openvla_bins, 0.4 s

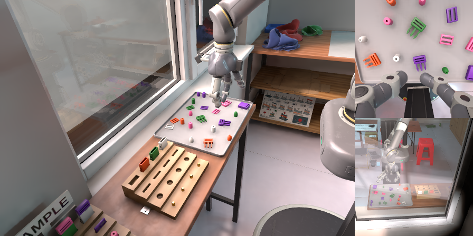R 158 -69 848, 5 84 54, 57 -47 68, 20, tips 0 -23 176, 30 123 159, 0 20 178, -30 123 159. Camera 552, -8 -82 -56

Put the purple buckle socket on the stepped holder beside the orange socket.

165 105 172 102 156 97 33 128 128 128 128 128 128 128 128 128 128 128 128
